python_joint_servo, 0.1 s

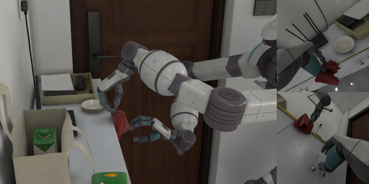R joints 97 51 -109 116 -57 -96 115, 739 -214 804, 95 -17 -27, 27 -5 96, 43, tips 21 26 153, 30 90 155, 6 90 154. L joints 129 20 -81 83 65 -88 63, 868 -51 1018, -11 0 -99, -99 -3 11, 0, tips 23 -48 151, 32 -65 154, 5 -57 152. Torso joints 318. Camera 1044 1404 1679, -18 -91 -37, -98 19 1
right.servo_j([1.694, 0.893, -1.900, 2.031, -0.992, -1.683, 2.006])
right.gripper.move(0.043)
right.move_thumb(0.021, 0.026, 0.153)
right.move_index(0.030, 0.090, 0.155)
right.move_middle(0.006, 0.090, 0.154)
left.servo_j([2.248, 0.343, -1.412, 1.445, 1.136, -1.531, 1.101])
left.gripper.move(0.000)
left.move_thumb(0.023, -0.048, 0.151)
left.move_index(0.032, -0.065, 0.154)
left.move_middle(0.005, -0.057, 0.152)
torso.move(0.318)

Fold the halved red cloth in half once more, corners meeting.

right.move_thumb(0.022, 0.026, 0.153)
left.servo_j([2.232, 0.303, -1.410, 1.336, 1.132, -1.501, 1.039])
left.move_thumb(0.025, -0.074, 0.140)
left.move_index(0.029, -0.047, 0.144)
left.move_middle(0.007, -0.050, 0.148)
